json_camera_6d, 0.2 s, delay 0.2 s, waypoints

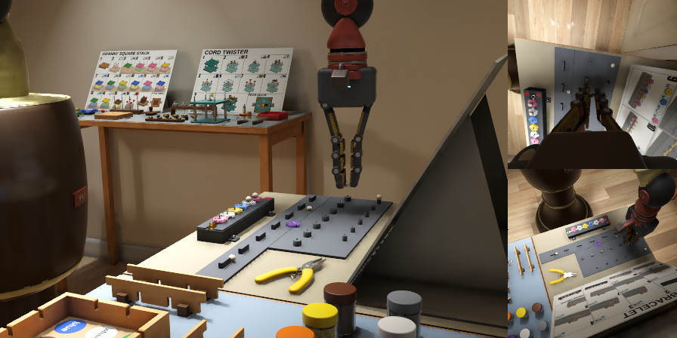R 157 11 1003, 3 98 20, 97 2 -24, 8. Camera 287, -2 -98 -21
{"arm": {"position": [0.157, 0.011, 1.003], "rotation": [0.240, -0.204, 0.949, 0.970, 0.016, -0.242], "gripper": 0.008}}

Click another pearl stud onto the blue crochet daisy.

{"arm": {"position": [0.070, 0.013, 0.989], "rotation": [0.226, -0.204, 0.953, 0.974, 0.028, -0.225], "gripper": 0.000}}
